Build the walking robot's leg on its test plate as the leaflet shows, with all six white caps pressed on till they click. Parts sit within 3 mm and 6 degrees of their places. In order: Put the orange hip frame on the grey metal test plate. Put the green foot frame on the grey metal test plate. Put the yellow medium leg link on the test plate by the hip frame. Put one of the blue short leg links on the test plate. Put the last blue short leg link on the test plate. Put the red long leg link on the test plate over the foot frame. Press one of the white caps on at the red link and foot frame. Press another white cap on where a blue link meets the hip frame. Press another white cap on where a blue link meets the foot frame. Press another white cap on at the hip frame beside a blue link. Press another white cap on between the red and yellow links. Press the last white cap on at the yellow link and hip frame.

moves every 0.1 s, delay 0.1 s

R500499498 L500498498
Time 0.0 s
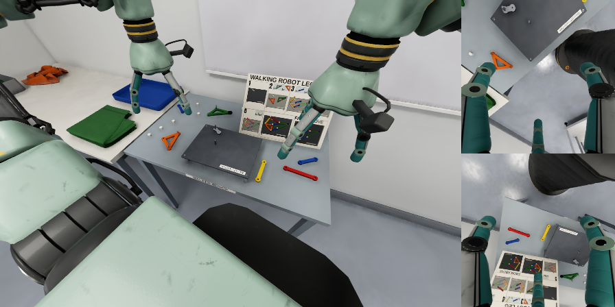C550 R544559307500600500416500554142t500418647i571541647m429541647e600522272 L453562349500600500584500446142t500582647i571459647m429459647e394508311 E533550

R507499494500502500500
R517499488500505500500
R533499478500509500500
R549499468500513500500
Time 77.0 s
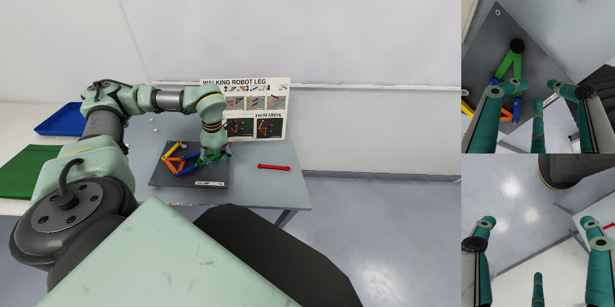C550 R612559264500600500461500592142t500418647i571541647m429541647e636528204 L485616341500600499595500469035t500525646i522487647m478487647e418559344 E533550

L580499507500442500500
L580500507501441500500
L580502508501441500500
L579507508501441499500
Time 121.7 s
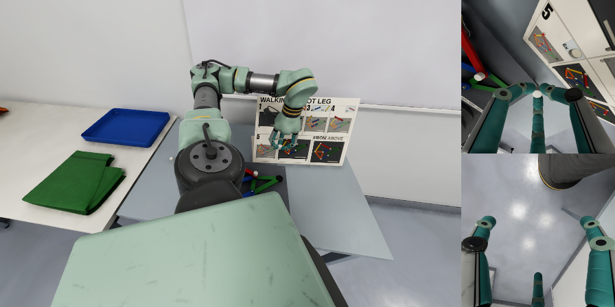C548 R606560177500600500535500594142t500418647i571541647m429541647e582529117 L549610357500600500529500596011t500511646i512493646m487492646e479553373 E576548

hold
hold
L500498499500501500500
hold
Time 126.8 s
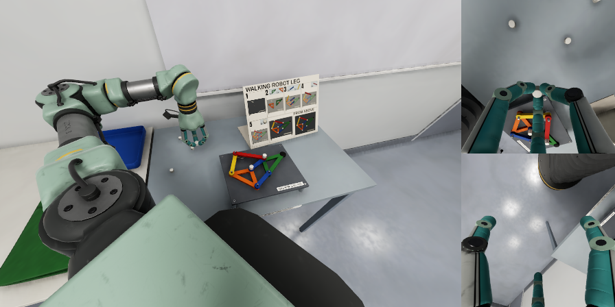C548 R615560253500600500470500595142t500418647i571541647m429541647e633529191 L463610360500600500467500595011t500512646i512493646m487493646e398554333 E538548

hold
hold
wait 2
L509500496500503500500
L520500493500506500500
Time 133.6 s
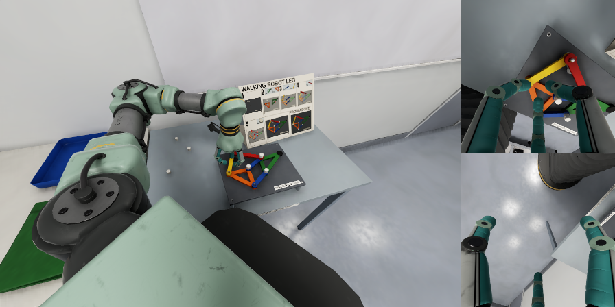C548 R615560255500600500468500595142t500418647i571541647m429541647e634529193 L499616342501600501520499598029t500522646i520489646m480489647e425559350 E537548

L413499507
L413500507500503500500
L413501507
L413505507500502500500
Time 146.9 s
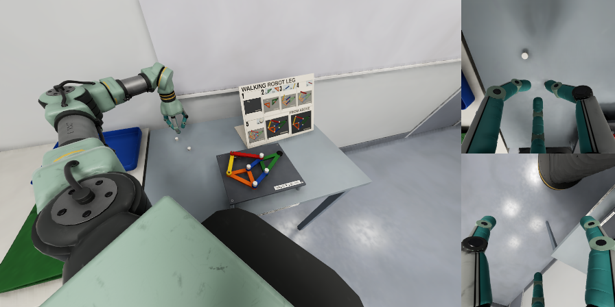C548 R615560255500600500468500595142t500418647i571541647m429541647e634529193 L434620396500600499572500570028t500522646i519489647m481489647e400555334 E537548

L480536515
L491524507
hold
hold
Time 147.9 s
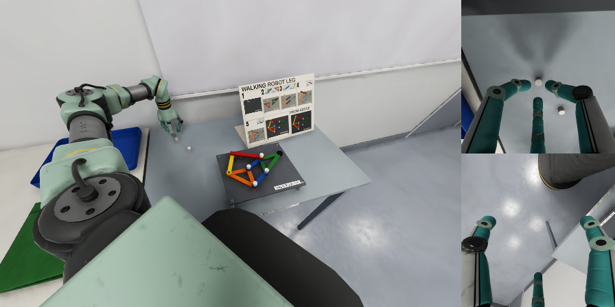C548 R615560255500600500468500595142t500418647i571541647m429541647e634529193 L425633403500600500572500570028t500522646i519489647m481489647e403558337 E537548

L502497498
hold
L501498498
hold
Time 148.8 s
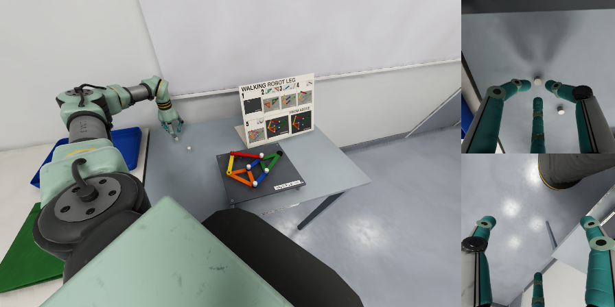C548 R615560255500600500468500595142t500418647i571541647m429541647e634529193 L425634402500600500572500570028t500522646i519489647m481489647e403558337 E537548

L500519498
L500520498
L500517498
L500513499
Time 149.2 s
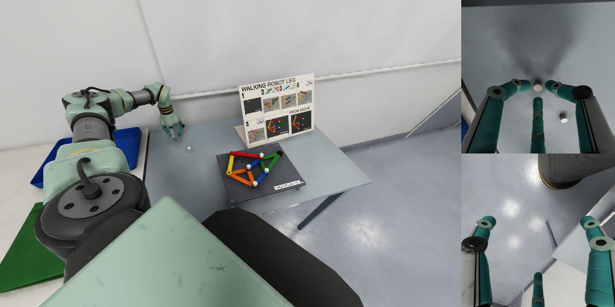C548 R615560255500600500468500595142t500418647i571541647m429541647e634529193 L425640402500600500572500570028t500522646i519489647m481489647e404560338 E537548

L500508499
hold
hold
hold
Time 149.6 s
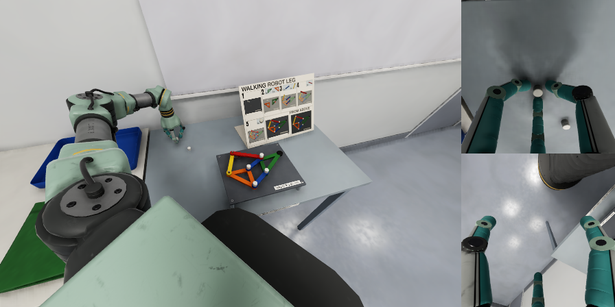C548 R615560255500600500468500595142t500418647i571541647m429541647e634529193 L425643402500600500572500570028t500522646i519489647m481489647e405561338 E537548

Lt500495500i496502500m505503500
hold
Lt500495500i495503500m505503500
Lt500495500i495503500m505503500
Lt500495500i495503500m505503500
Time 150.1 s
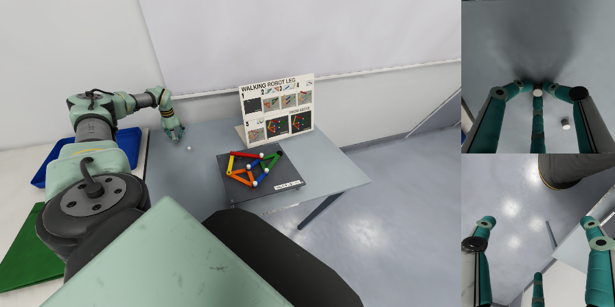C548 R615560255500600500468500595142t500418647i571541647m429541647e634529193 L425643402500600500572500570019t500517646i516491647m485491647e405561338 E537548

Lt500495500i495503500m505503500
L500500499t500497498i496503497m505503497
Lt500492496i488507493m512507493
Lt500487492i482510488m518511488
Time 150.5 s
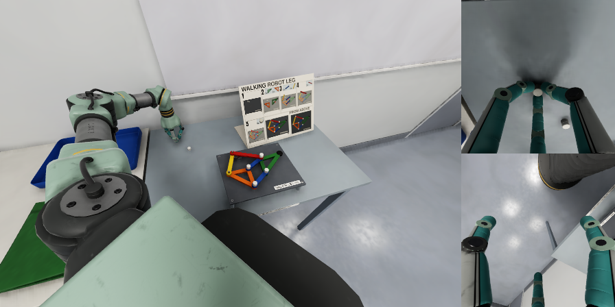C548 R615560255500600500468500595142t500418647i571541647m429541647e634529193 L425643402500600500572500570013t500514647i513492648m487492648e405561338 E537548

L500499499t500485492i481510488m518511488
hold
hold
L500490499
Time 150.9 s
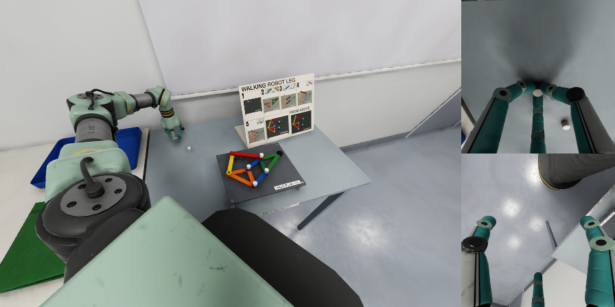C548 R615560255500600500468500595142t500418647i571541647m429541647e634529193 L425643402500600500572500570011t500513646i512493646m489493646e405561338 E537548

L501479498
L504460496
L510445493
L524438485
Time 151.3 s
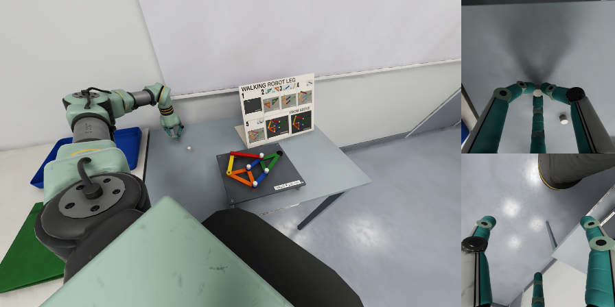C548 R615560255500600500468500595142t500418647i571541647m429541647e634528193 L425640402500600500572500570011t500513646i512493646m489493646e404560337 E537548

L540440476
L555452468
L566466463
L572481459
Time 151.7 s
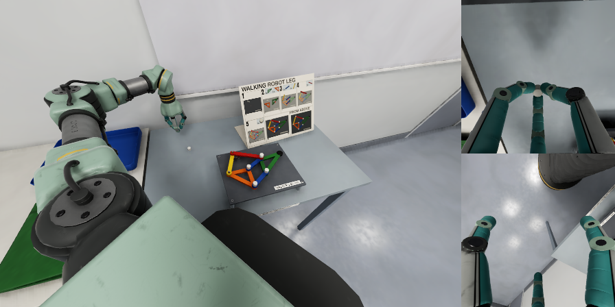C548 R615559255500600500468500595142t500418647i571541647m429541647e634529193 L436621396500600500572500570011t500513646i512493646m489493646e401555335 E537548

L575490457
L576496456
L576498455e531500522
L577498455
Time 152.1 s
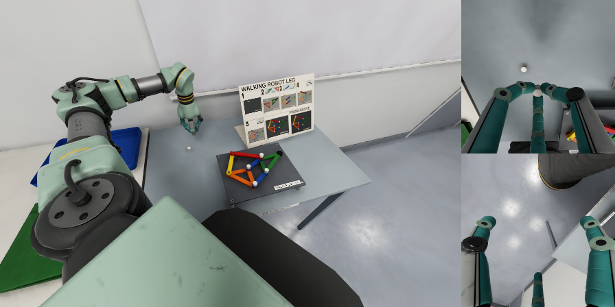C548 R615560255500600500468500595142t500418647i571541647m429541647e634529193 L459616384499600500572500570011t500513646i512493646m489493646e405555339 E537548

L576498456
L574499457
L570499459
L559501465
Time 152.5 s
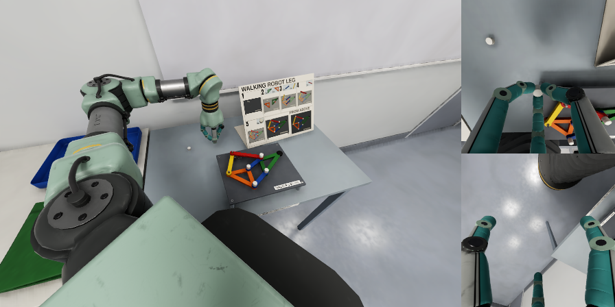C548 R615560255500600500468500595142t500418647i571541647m429541647e634528193 L483616371499600500572500570011t500513646i512493646m489493646e417555346 E537548

L545503473
L528503483
hold
L504500496500500499500
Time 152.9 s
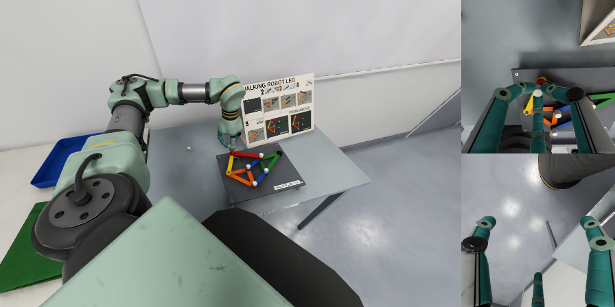C548 R615560255500600500468500595142t500418647i571541647m429541647e633529193 L499617362499600500572500570011t500513646i512493646m489493646e430557352 E537548

hold
hold
hold
hold
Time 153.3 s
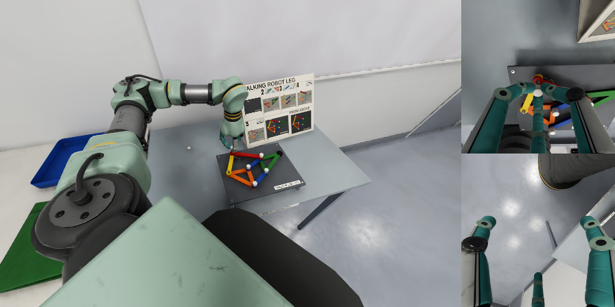C548 R615560255500600500468500595142t500418647i571541647m429541647e634529193 L501617361500600500572500570011t500513646i512493646m489493646e431557352 E537548

hold
Li482511489m518509489
hold
L498499500
hold
L499499499
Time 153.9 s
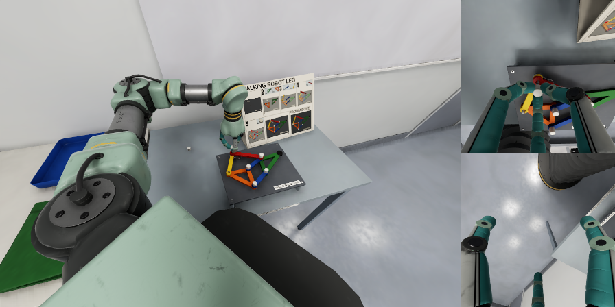C548 R615560255500600500468500595142t500418647i571541647m429541647e633529193 L501617361500600500572500570011t500513646i512493646m489493646e431557352 E537548

hold
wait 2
L500502499
L500505498
L500507498
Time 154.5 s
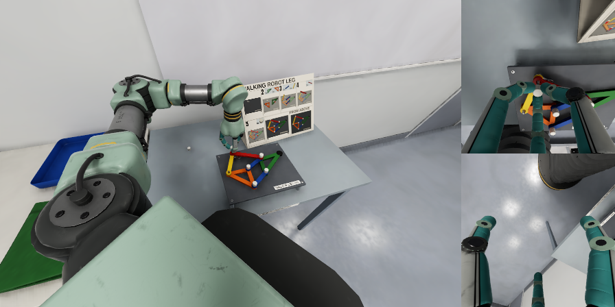C548 R615560255500600500468500595142t500418647i571541647m429541647e633529193 L501618361500600500572500570011t500513646i512493646m489493646e431557352 E537548

L500508499
L500507499
L500507499
L499506499
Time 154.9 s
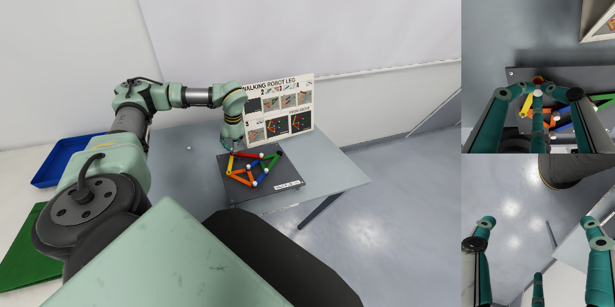C548 R615560255500600500468500595142t500418647i571541647m429541647e633529193 L501621361500600500572500570011t500513646i512493646m489493646e431559352 E537548

L499506499
L499505499i481510488m517511489
L499506499
L500507499
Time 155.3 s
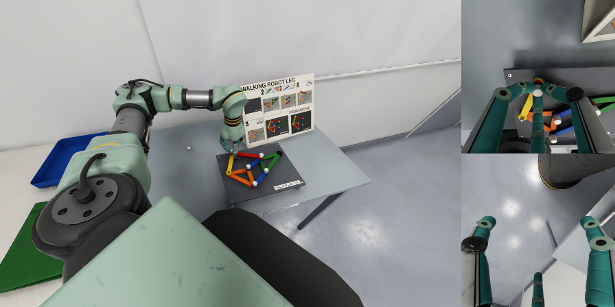C548 R615560255500600500468500595142t500418647i571541647m429541647e633529193 L501623361500600500572500570011t500513646i512493646m489493646e431560352 E537548

L499508498
L499508498
L499508498
hold
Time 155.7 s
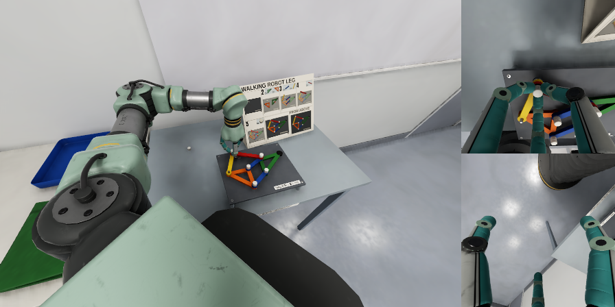C548 R615560255500600500468500595142t500418647i571541647m429541647e634529194 L501624361501600501572499570011t500513646i512493646m489494646e431561352 E537548

hold
L499503498t500490495i486508492m513507493
L499499498t500496498i495503498m504502498
L499498498t500501500i500499500m499500500
L499498499t500502500i501499500m498499500
L499498498t500503500i502498500m497499500
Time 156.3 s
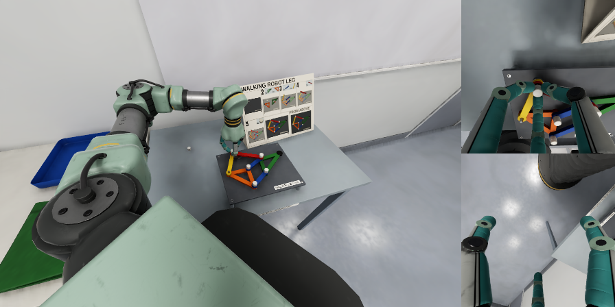C548 R615560255500600500468500595142t500418647i571541647m429541647e634529193 L501623361500600500572500570014t500515646i514492646m488493646e431560352 E537548

Lt500504500i503498500m497498500
Lt500505500i504497500m495497500
Li503498500
hold
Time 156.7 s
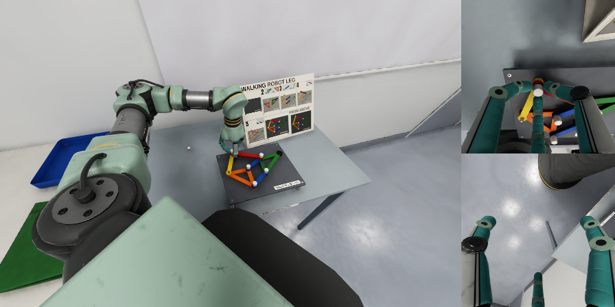C548 R615560255500600500468500595142t500418647i571541647m429541647e633528193 L501623361500600500572500570021t500519646i517490646m485491646e431560352 E537548

Lm499499501
L499497500m499500501
L498488500
L494480502t500502500i501499500m499500500
L477478509
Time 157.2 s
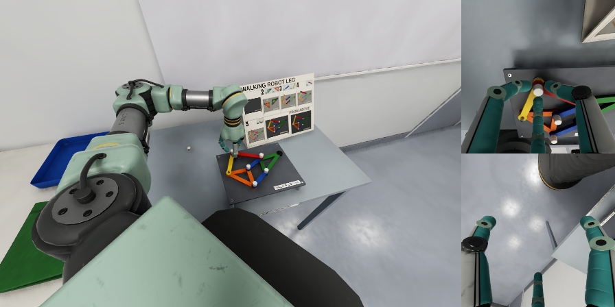C548 R615560255500600500468500595142t500418647i571541647m429541647e633529193 L501623361500600500572500570026t500521646i518489646m481489647e431560352 E537548

L457482517
L439488525
L429493529
L424497531
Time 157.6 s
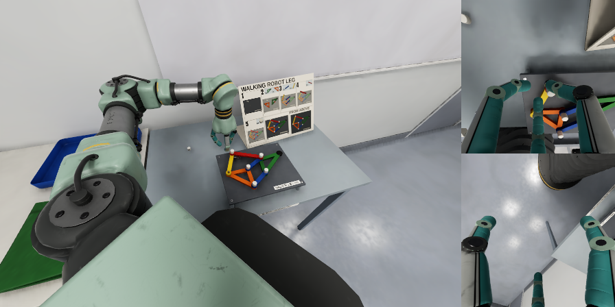C548 R614560255500600500468500595142t500418647i571541647m429541647e633529193 L490617365500600500572500570029t500523646i519489646m481489647e421556348 E537548

L423500532
L423505531
L426512530
L433525527
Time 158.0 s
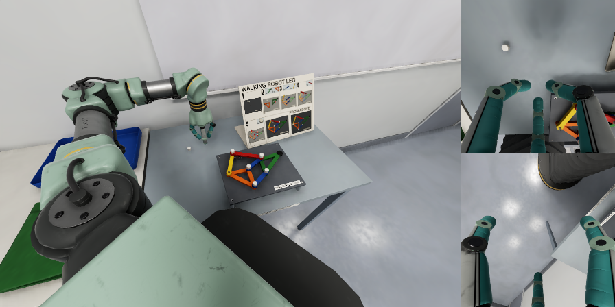C548 R615560255500600500468500595142t500418647i571541647m429541647e634529193 L467617375501600500572500570029t500523646i519489646m481489647e406555339 E537548

L444536522
L461540515
L476536508
L489524503
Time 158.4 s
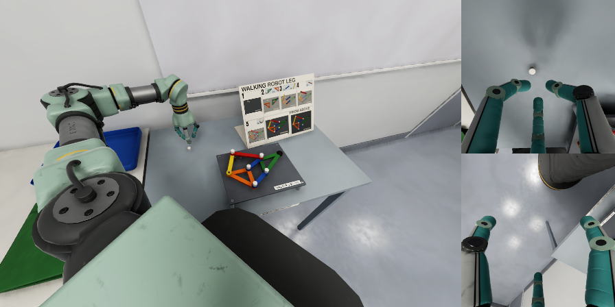C548 R615560255500600500468500595142t500418647i571541647m429541647e634529193 L450625383501600500572500570029t500523646i519488646m481489647e399556334 E537548

hold
L499504499
L500500499
hold
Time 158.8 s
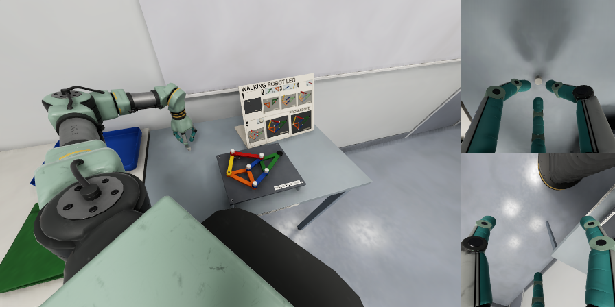C548 R615560255500600500468500595142t500418647i571541647m429541647e634529193 L445633384500600500572500570029t500523646i519488646m481489647e399557333 E537548

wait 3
L501498499
hold
hold
L501503498
L501509498
L501516498
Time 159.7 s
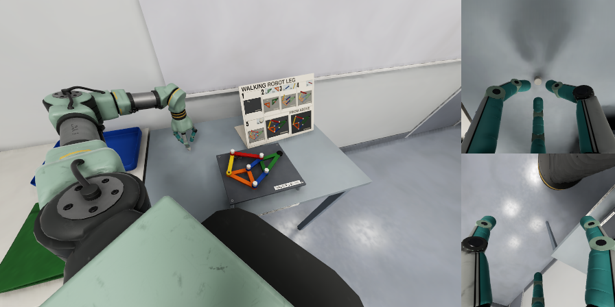C548 R615560255500600500468500595142t500418647i571541647m429541647e634529193 L446633384500600500572500570029t500523646i519488646m481489647e399557334 E537548

L500520499
L500520499
L500518498
L500513499
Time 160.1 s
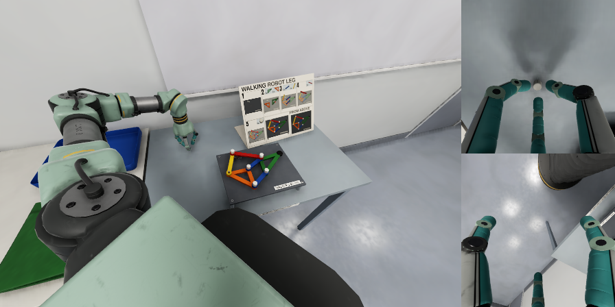C548 R615560255500600500468500595142t500418647i571541647m429541647e634529193 L446638384500600500572500570029t500523646i519488646m481489647e400559334 E537548

L500508498
hold
L500501499
hold
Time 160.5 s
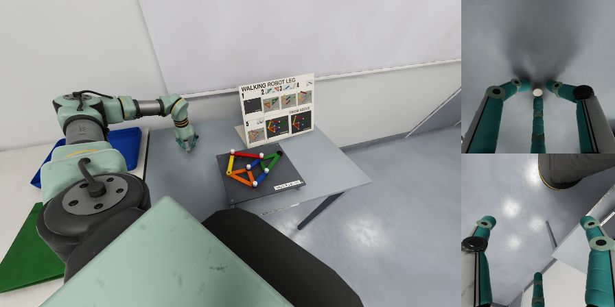C548 R615560255500600500468500595142t500418647i571541647m429541647e634529193 L446643384500600500572500570029t500523646i519488646m481489647e401560335 E537548

Lt500497500i497502500m504502500
Lt500496500
Li496502500m505502500
Lt500496500i496502500m505503500
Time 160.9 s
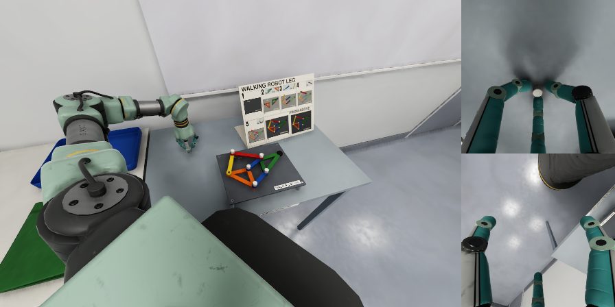C548 R615560255500600500468500595142t500418647i571541647m429541647e634529193 L446643384500600500572500570024t500520646i518490646m483490647e401560335 E537548

Lt500496500i496502500m504503500
Lt500496500i496503500m504503500
Lt500496500i496503500m505503500
Lt500498501i501500500m501500500
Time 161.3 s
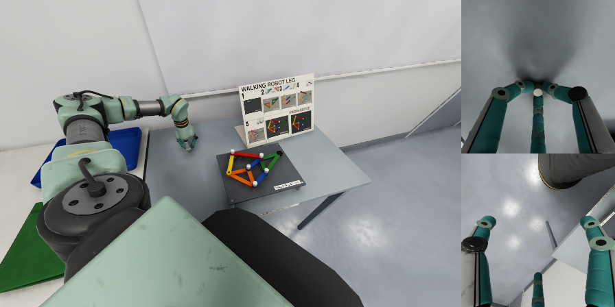C548 R615560255500600500468500595142t500418647i571541647m429541647e634529193 L446643384500600500572500570014t500516646i514492647m487493647e401560335 E537548

L500499499t500496498i493504496m508504496
Lt500490494i485508491m514508491
Lt500486492i480511488m519511487
hold
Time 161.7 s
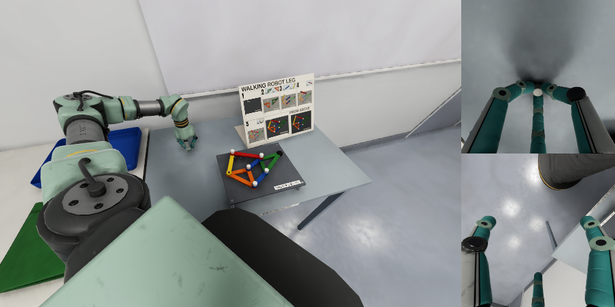C548 R615560255500600500468500595142t500418647i571541647m429541647e634529193 L446643384500600500572500570011t500514646i513493646m489494646e401560335 E537548

hold
L500489499
L500479498
L503461496
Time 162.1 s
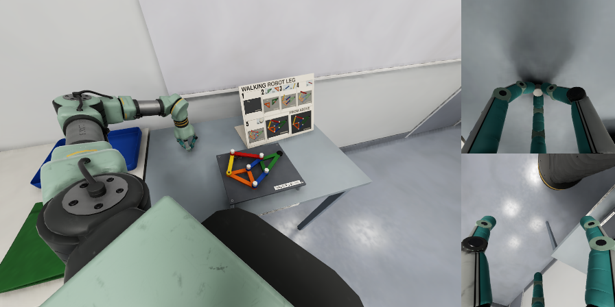C548 R615560255500600500468500595142t500418647i571541647m429541647e634529193 L446642384500600500572500570011t500514646i512493646m489494646e401560335 E537548

L508446491
L520439480
L532440468
L545453456e507491507
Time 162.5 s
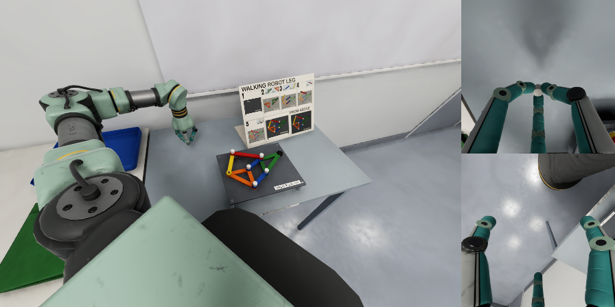C548 R615560255500600500468500595142t500418647i571541647m429541647e634529193 L449627381500600500572499570011t500514646i512493646m489494646e398557333 E537548

L554467448e514493514
L560481443
L562491440
L562496439m518509489
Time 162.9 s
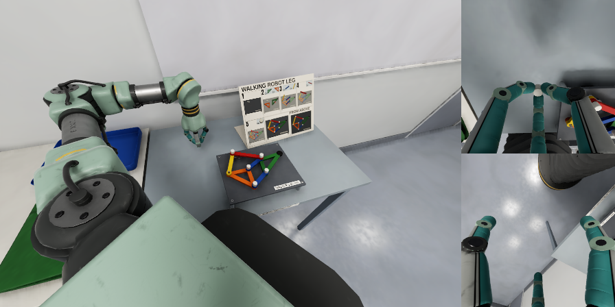C548 R615560255500600500468500595142t500418647i571541647m429541647e634529193 L466617365500600501572499570011t500514646i512493646m489494646e401554336 E537548

L562498439
L561499440
L557501443
L546506454
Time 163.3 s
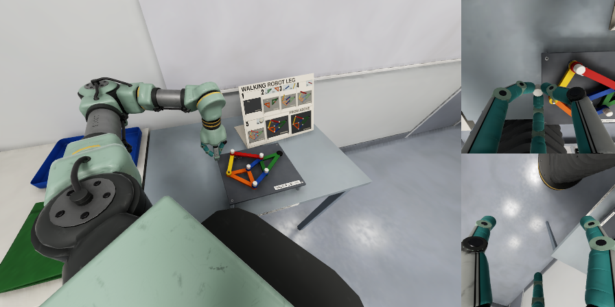C548 R615560255500600500468500595142t500418647i571541647m429541647e634529193 L486616347500600501572500570011t500514646i512493646m489494646e414556344 E537548

L533511466
L519510479
hold
hold
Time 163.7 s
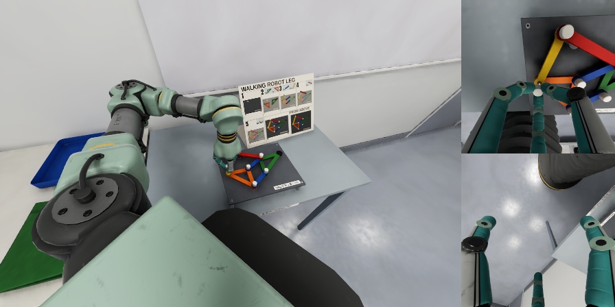C548 R615560255500600500468500595142t500418647i571541647m429541647e633529193 L497619337500600500572500570011t500514646i512493646m489494646e427559351 E537548

hold
L500499499
hold
Lm518508489
L500502500
L499505500
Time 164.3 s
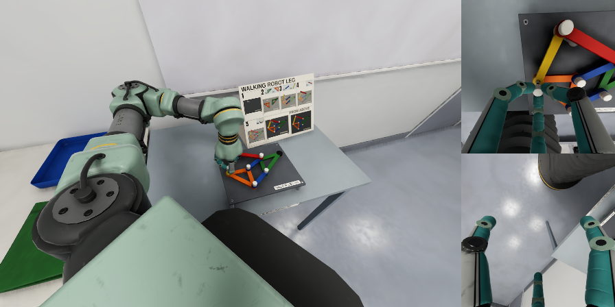C548 R615560255500600500468500595142t500418647i571541647m429541647e633529193 L497620336500600500572500570011t500514646i512493646m489494646e429560351 E537548

L499507500
L499508499
L500508499
L500507499
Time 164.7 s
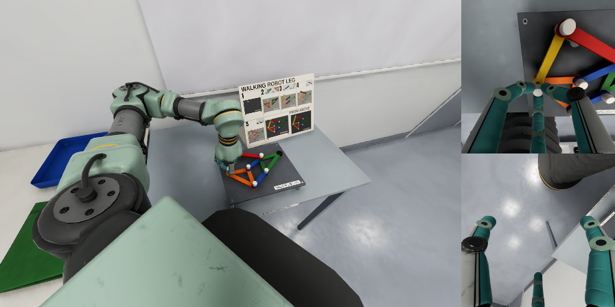C548 R615560255500600500468500595142t500418647i571541647m429541647e634529193 L497622336500600500572500570011t500514646i512493646m489494646e429561351 E537548

L500506499
L499505499
L499506499
L499506500
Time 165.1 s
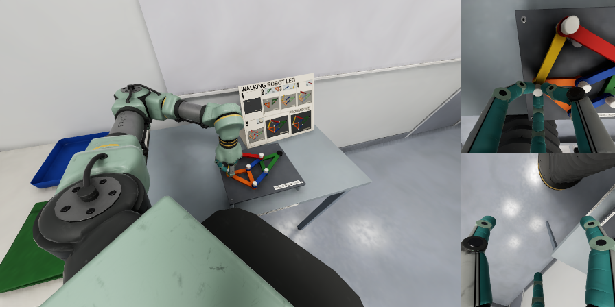C548 R615560255500600500468500595142t500418647i571541647m429541647e633529193 L497624336500600500572500570011t500514646i512493646m489494646e429563351 E537548

L499507500
L499507500
L499508500
hold
